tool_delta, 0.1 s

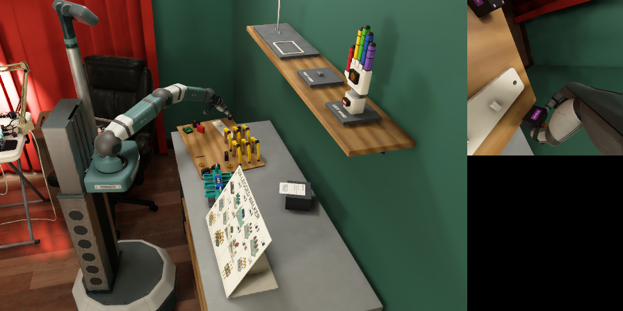R -22 1187 2092, 69 73 2, -17 14 98, 21, tips 15 21 124, 15 70 125, 7 44 64. Base. Camera 1258, 0 58 81, 100 0 0

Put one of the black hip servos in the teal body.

R521473478500500500485t502520495i503480495m500501499
